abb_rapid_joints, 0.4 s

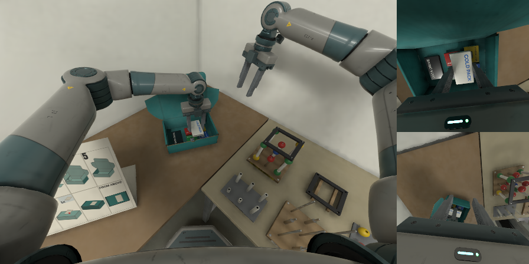R joints 96 38 -85 82 -79 94 -67, 683 -230 255, -3 14 -99, -92 -38 -3, 60. L joints 87 11 -101 83 -92 78 -95, 633 -10 59, 0 1 -100, 23 -97 -1, 57. Torso joints 754. Base. Head -2 50. Camera 135 -5 625, 64 -2 -77, -4 -100 0
T_ROB_R: MoveAbsJ [96.2,37.9,-85.4,82.4,-79.5,94.2,-66.8], vmax, fine, tool0;
T_ROB_R: g_MoveTo 60.0;
T_ROB_L: MoveAbsJ [87.0,11.5,-101.1,83.1,-91.8,78.2,-94.8], vmax, fine, tool0;
T_ROB_L: g_MoveTo 57.1;
Set_torso [754.2];
Set_base [0.0,0.0,0.0];
Set_head [-2.0,50.0];

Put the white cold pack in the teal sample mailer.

T_ROB_L: MoveAbsJ [84.7,10.7,-102.2,81.5,-93.8,76.1,-95.1], vmax, fine, tool0;
T_ROB_L: g_MoveTo 47.2;
Set_base [-0.1,0.1,0.0];
